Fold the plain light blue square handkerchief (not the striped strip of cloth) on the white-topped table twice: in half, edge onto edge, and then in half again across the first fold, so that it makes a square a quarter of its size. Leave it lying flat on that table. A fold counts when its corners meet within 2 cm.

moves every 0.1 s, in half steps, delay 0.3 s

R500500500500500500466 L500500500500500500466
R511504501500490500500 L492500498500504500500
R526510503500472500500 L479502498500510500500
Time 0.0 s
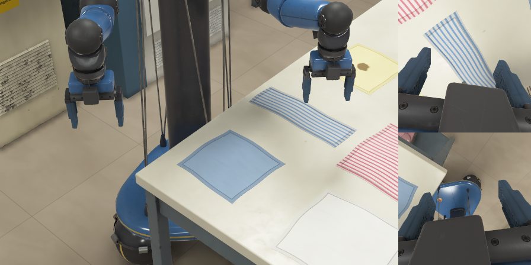C540 R436739547500600500400500497094e432705623 L574756588500600500400500497094e546721659

R543518505500452500500 L464506494497518501500
R558524506500438500500 L453510490496524503500
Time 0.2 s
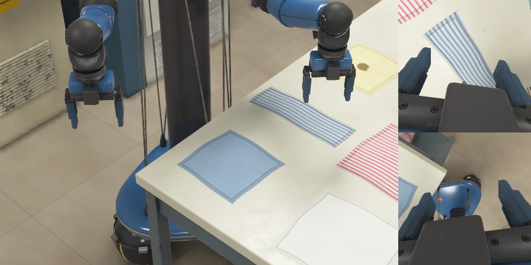C540 R436740547500600500400500496094e432705623 L574756588500600500400500497094e546721659

R567528507500430500500 L447510489497526501500
R567528507500428500500 L446510491497526501500
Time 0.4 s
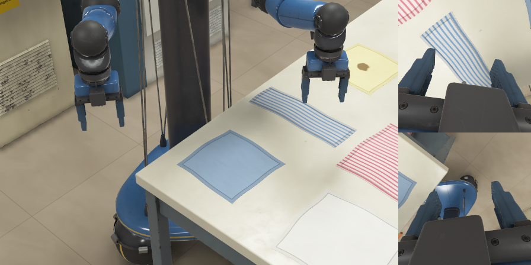C540 R439741548500600500402500482068e433706624 L571757588500600500400500502075e545721660

R567528507500428500500 L446510491496526503500
R567528507500426500500 L444508490496528503500
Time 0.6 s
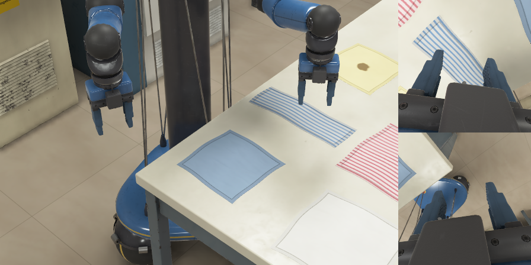C540 R446744548500600500409500458060e436706624 L565758587499600499401499512060e544721661

R567528507498426499500 L446508491497528501500
R567528507499428497500 L447510489497526501500
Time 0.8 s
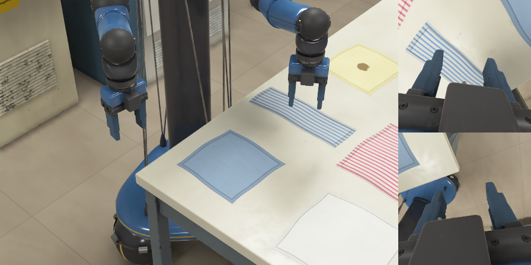C540 R454747549500600500425500434060e439706625 L559759586499600498403499522060e542722662

R567528507501428498500 L447510489496526503500
R567528507500426500500 L446508491496528503500
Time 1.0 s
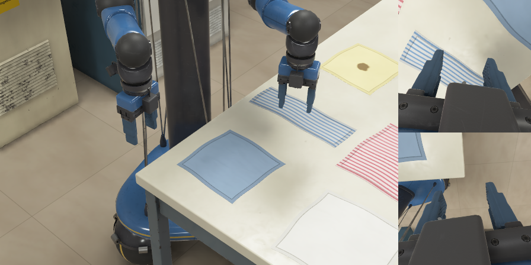C540 R461751550499600500447500415060e442706626 L553760584498600497406499533060e541722662

R567528507500426500500 L444510490496528503500
R567526507498428499500 L444510490496526503500
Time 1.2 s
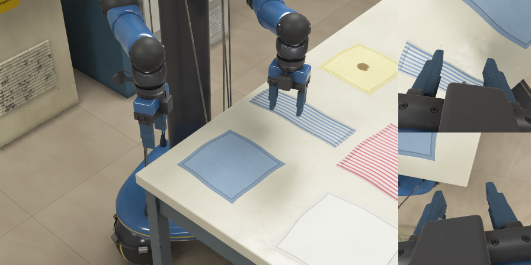C540 R469754551500600500472500404060e445706626 L547761583498600496409500542060e539722663

R567526507498428499500 L447510489496526503500
R568528505500428500500 L446508491497526501500
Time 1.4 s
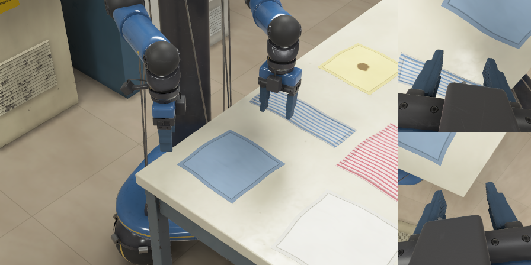C540 R476757551500600501501501400060e448705626 L541762582496600495415500552060e538722663

R559524505500436500500 L452508492497524501500
R546518504498450499500 L463506493498518504500
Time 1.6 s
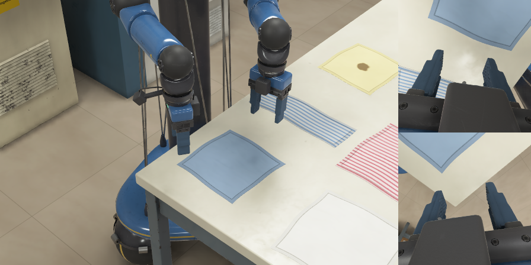C540 R484761552500600500528500404060e451704625 L535764581495600494420500560060e537722663

R528512504498468499500 L477502497499510502500
R511504501 L489500499
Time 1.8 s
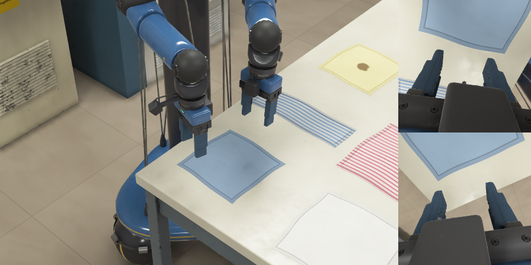C540 R491764552499600500553501415060e455701624 L529765580494600494427500568060e536722662

hold
hold
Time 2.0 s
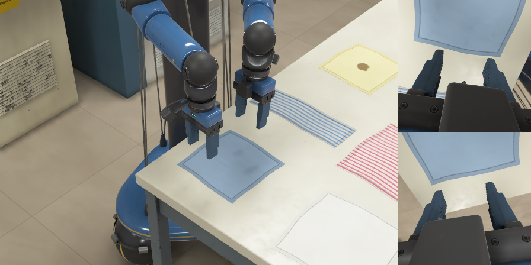C540 R496766553500600500566500425060e458699623 L525765579493600493431500572060e535722662

R500498500501504498500
R500498500501518498500
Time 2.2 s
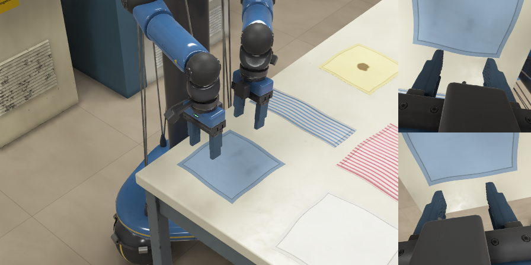C540 R496766553500600500569500427060e459699623 L525765579493600493431500573060e535722661

R500498500502534501500 L503498499499500502500
R500496500503552499500 L503496499
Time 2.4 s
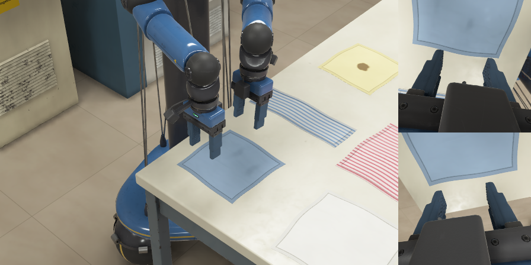C540 R496766553500600500568500427060e459699623 L524765579493600493431500573060e535722661

R503494499501566498500 L503494499499500502500
R501494498503574499500 L503494499497500501500
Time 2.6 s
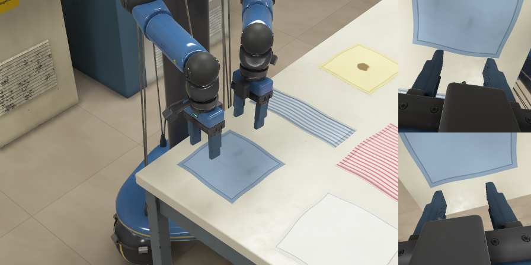C540 R496766553500600500561500421060e459699623 L525765579493600493431500573060e535722661

R501494498503574499500 L503494499497500501500
R501492498503572499500 L503494499499500502500
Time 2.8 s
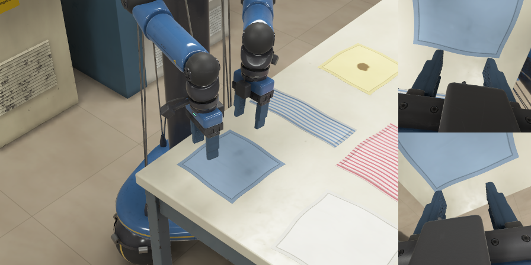C540 R497765553501600501542500409060e459699623 L525765579492599493431500573060e535722662

R503494499503572499500 L503492499499500502500
R502494496503574499500 L503494499499500502500
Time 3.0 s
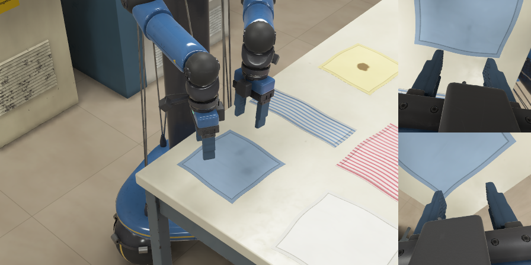C540 R497765552501600502515501401060e459698622 L525764579492599492431500573060e535722662

R501494498504574500500 L502494501498500504500
R503494499504572500500 L502494501
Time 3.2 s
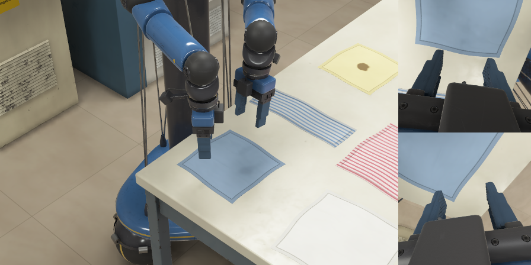C540 R497764552502600502487502401060e459698622 L525764579491599492431500573060e536722662

R503494499504572500500 L503494499497500501500
R501494498504574502500 L503494499
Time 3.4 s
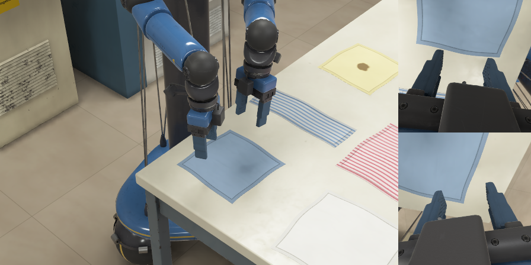C540 R497763552503600502459503409060e459698621 L526763579490599491431500573060e536722662

R501494498504574502500 L502494501499500502500
R503494499504572500500 L501494498499500502500
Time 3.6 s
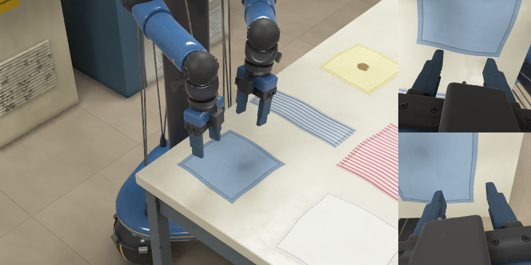C540 R498763552504600503436505423060e459697621 L526763579489599490431500573060e536722662

R501494498506572501500 L503494499499500502500
R501494498506574501500 L503494499499500502500
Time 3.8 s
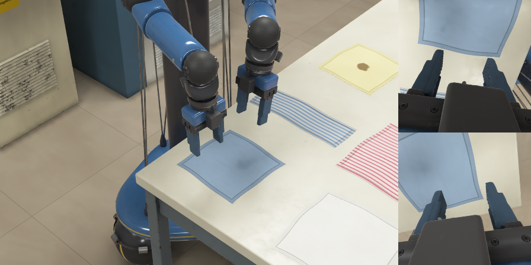C540 R498762552504600504417505445060e459697620 L526762579489599489431500573060e536722663

R503494499505572503500 L503496499497500501500
R503494499505572503500 L501494498497500501500
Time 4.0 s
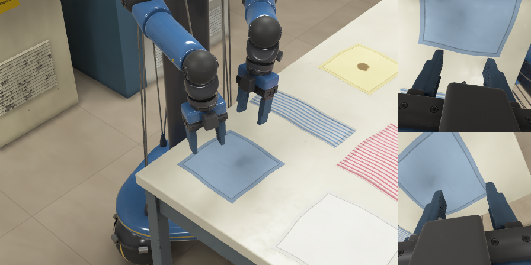C540 R498762551505600504405506470060e459696620 L526761578488599489431500573060e536722663

R503494499505574503500 L502494501499500502500
R500494500506574501500 L502494501498500504500
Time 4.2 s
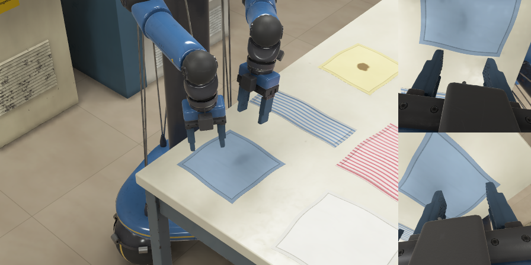C540 R498761551505600505400505498060e459696619 L527761578488599489431500573060e536722663

R500494500506570501500 L502494501
R501496498505558503500 L503496499
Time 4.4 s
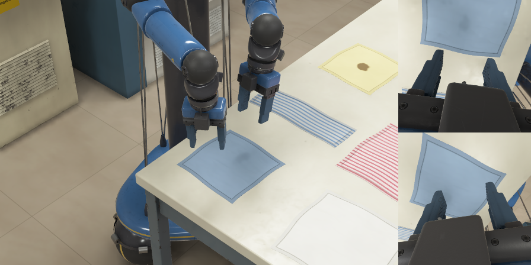C540 R498760551506600506403504526060e459695619 L527760578487598488431500573060e536722663

R503496499504544502500 L501496498
R502498501502524501500
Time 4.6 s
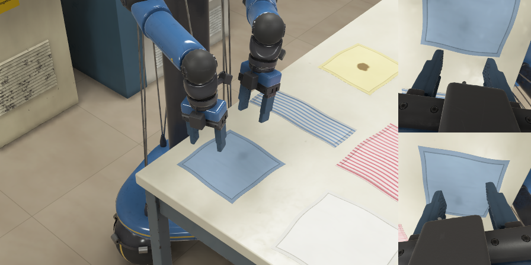C540 R498760551507600507414502551060e459695619 L527760578486598487431500573060e536722663

R500498500
hold
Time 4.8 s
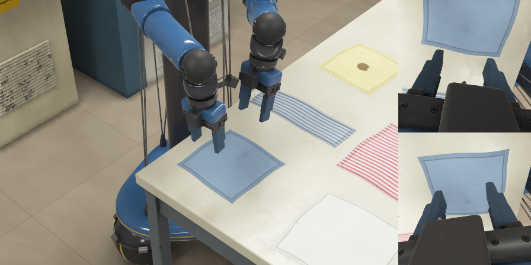C540 R499759551507600507427500568060e459694618 L527759578486598487431500573060e537722663

hold
R500502500
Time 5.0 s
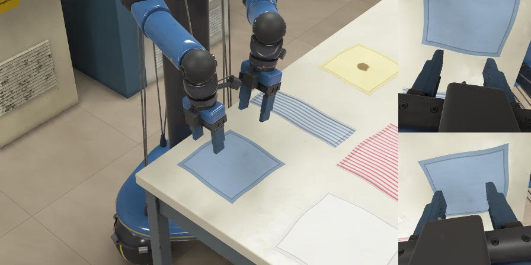C540 R499759551507599507432500573060e459694618 L527759578486598487431500573060e537722663

R500510500e500510500 L500510500e501510503
R500524500e499528502 L500526500e501526503
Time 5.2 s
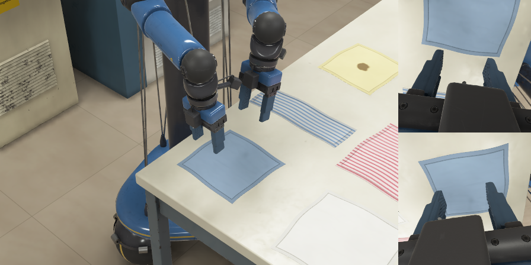C540 R499759551507599507431500573060e459694618 L527759578486598487431500573060e537722663

R499540502e499540502 L502540501e500540504
R500548500e500542500 L500548500e500542504
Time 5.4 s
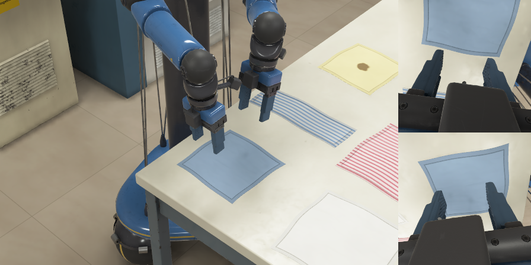C540 R499760551507600507431500573060e459694618 L527759578486598487431500573060e537722663

R500548500e500540500 L500548500e500542504
R500544500e500540500 L500544500e500540504
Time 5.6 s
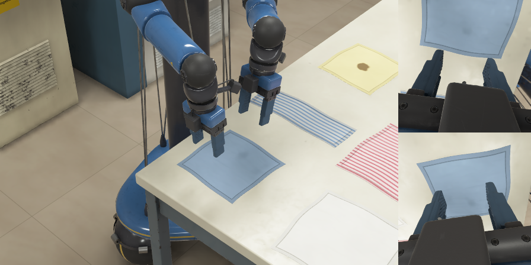C540 R499763551507600507431500573060e459697618 L527763578486598487431500573060e537725663

R500540500e500540500 L500540500e501540503
R500534500e500540500 L499534502e499540502
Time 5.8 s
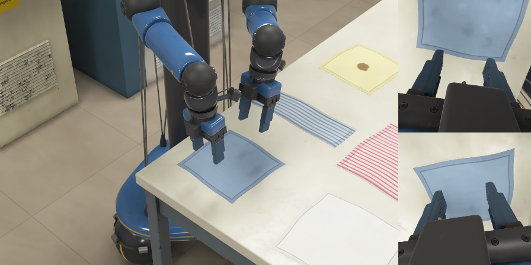C540 R499769551507599507431500573060e459702618 L527769578486598487431500573060e537729663

R500522500e499540502 L499522502e500538500
hold
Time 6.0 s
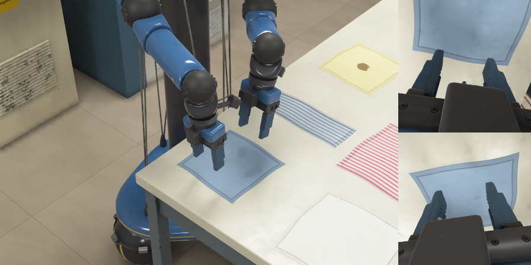C540 R499774551507599507431500573060e459706618 L528774578486598487431500573060e537734663

hold
L500498500
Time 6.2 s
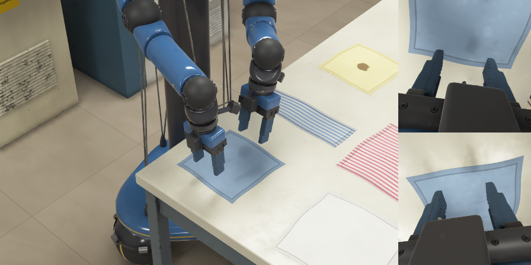C540 R499778551507599507431500573060e459710618 L527777578486598487431500573060e537738663

hold
hold
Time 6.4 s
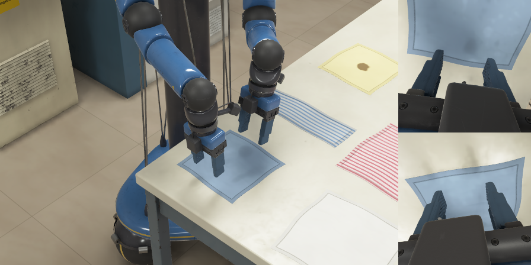C540 R499778551507599507431500573060e459714618 L527778578486598487431500573060e537741663

R506524506 L493524492
R510546507 L485546485
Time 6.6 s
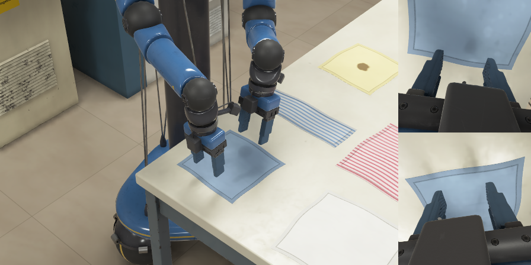C540 R499778551507599507431500573060e459713618 L527778578486598487431500573060e537741663

R506544506 L488544489
R502528501 L496530495497500501500
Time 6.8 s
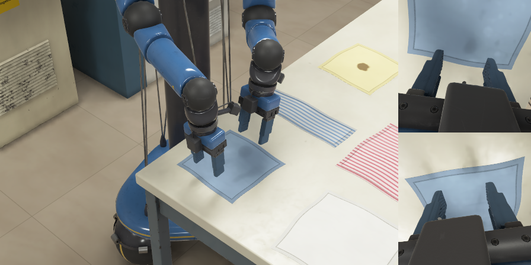C540 R499778551507600507431500573060e459713618 L527778578486598487431500573060e537741663

R499520502 L500522500
R499516502 L501516503
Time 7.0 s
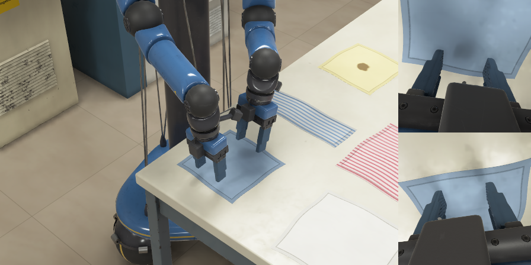C540 R500784552507599507431500573060e460713618 L526784576486598487431500573060e536741662

R500510500 L501508503
hold
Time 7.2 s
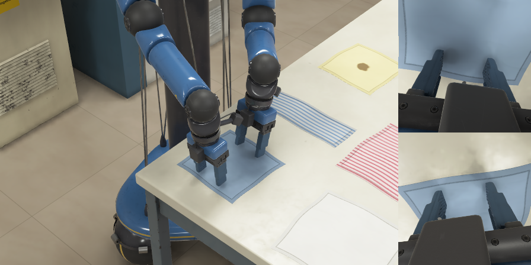C540 R500787552507599507431500573060e460712617 L525787576486598486431500573060e536741663

hold
R500506500500500500490 L500508500503500499490
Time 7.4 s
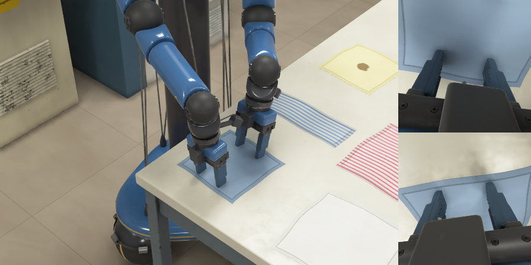C540 R500788552507600507431500573060e460711617 L525788576485598486431500573060e536741663

R500506500500500500490 L500508500501500498490
R500506500500500500490 L502508501500500500490
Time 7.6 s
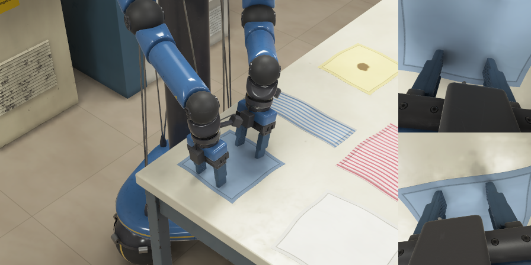C540 R500788552507600507431500573060e461711617 L525788576485598486431500573060e536741663

hold
L500508500500498500490
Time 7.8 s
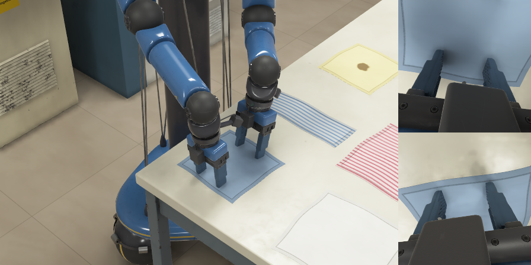C540 R500788552507600507431500573060e461711617 L525788576486598486431500573060e536741663

L500508500500500500490
L502508501501500498490
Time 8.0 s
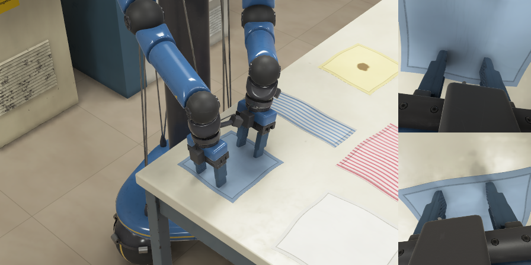C540 R500788552507600506431500573060e461711617 L525788576485598486431500573050e536741663

L502508501501500498490
R500506500501500498490 L502508501500500500490
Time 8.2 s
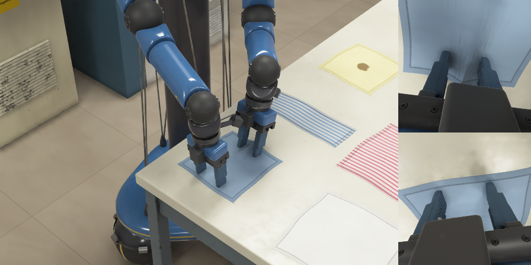C540 R500788552507600507431500572060e461711617 L525788576485598486431500572041e536741663

R499506502501500498490 L502508501502500501490
R499506502500500500490 L502508501502500501490
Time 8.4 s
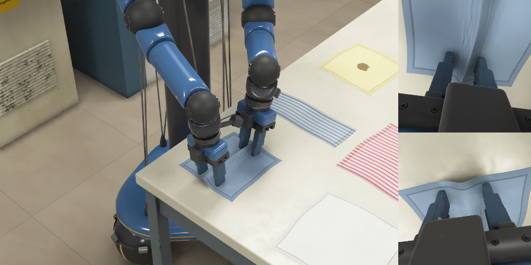C540 R500788552507600506431500573050e461711617 L525788576486598486431500572031e536741663

R500506500 L502508501500500500490
R500506500500500500490 L502508501500500500493
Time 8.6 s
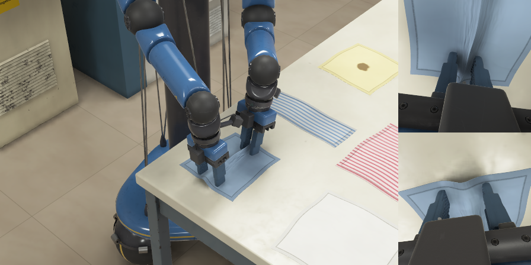C540 R500788552507599507431500572050e461711617 L525788576486598486431500573021e536741663

R500506500500500500490 L499508502501500498494
R500506500500500500490
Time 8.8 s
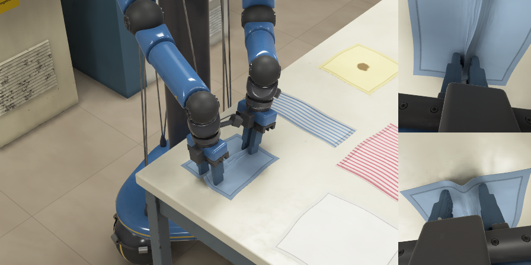C540 R500788552507600507431500572041e460712617 L525788576485598486431500573012e536741663

R500506500501500498490
R498506499501500498490
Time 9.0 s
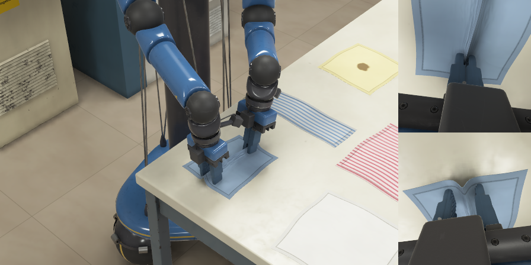C540 R500788552507600506431500573031e460711617 L525788576485598486431500573003e536741663

R498506499502500501490
R500506500502500501490
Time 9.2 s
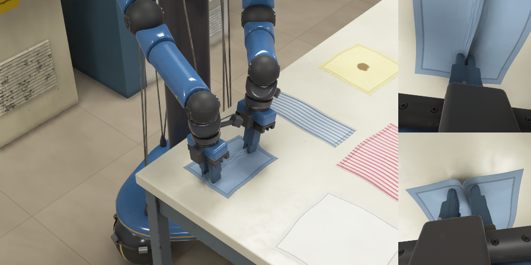C540 R500788552507600506431500572021e461711617 L525788576486598486431501573003e536741663

R500506500500500500500 L502508501
R499506502500500500495
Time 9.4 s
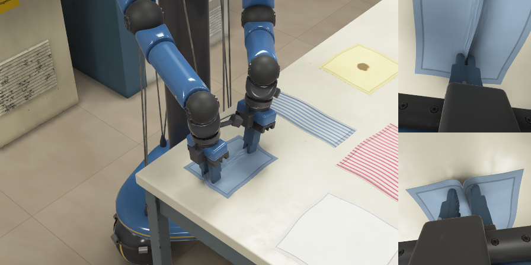C540 R500788552507600507431500573021e460712617 L525788576486598486431501573003e536741663

R499506502500500500495
hold
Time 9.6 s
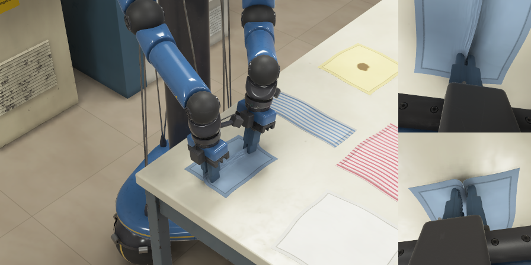C540 R500788552507600507431500573011e461711617 L525788576486598486431501573003e536741663

hold
L500508500
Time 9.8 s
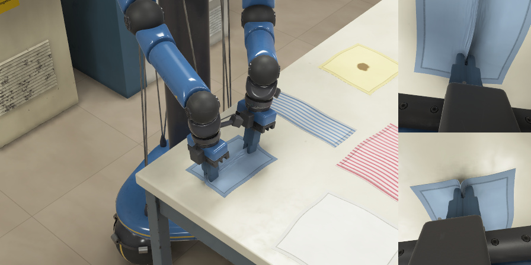C540 R500788552507600506431500573003e461711617 L525788576486598486431501573003e536741663

hold
hold
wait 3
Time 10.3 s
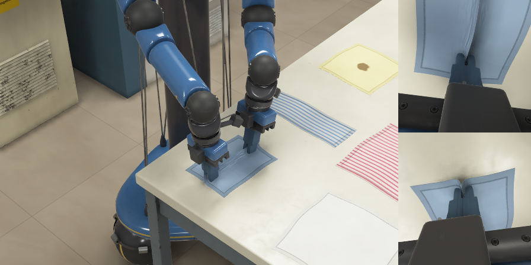C540 R500788552507600506431500572003e460712617 L525788576486598486431501573003e536741663

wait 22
R501480498 L503482499
R503456495 L505456496
R508440489500500500495 L510438490
R515432485 L515432485
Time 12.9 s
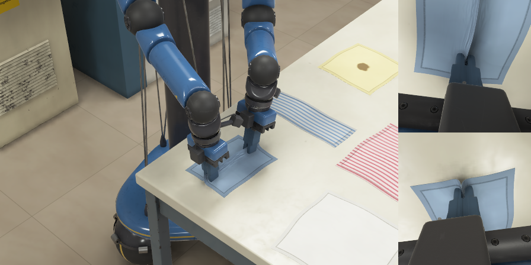C540 R500788552507600506431500572003e461712617 L525787576486598486431501573003e536741663

R518432483497500496500 L518434483496500498500
R519442481495500493500 L519442481494500494500
